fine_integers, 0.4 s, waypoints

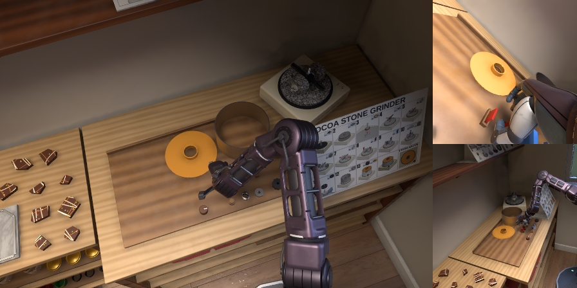R 358 -457 76, 0 -1 -100, 49 -87 0, 22, tips 14 15 90, 14 63 91, 5 37 62, -9 34 55, -18 33 50. Base. Camera 193 -39 1156, 16 -45 -88, -98 -20 -7
35764,-45695,7560,30359,7906,-49,2240,1377,1519,9034,1357,6342,9130,531,3696,6222,-860,3410,5506,-1779,3251,4992,0,0,0

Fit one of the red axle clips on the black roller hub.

35836,-45647,3412,30356,7933,-41,2263,1382,1504,9036,1356,6355,9134,532,3704,6222,-863,3413,5482,-1750,3252,4998,3,11,1
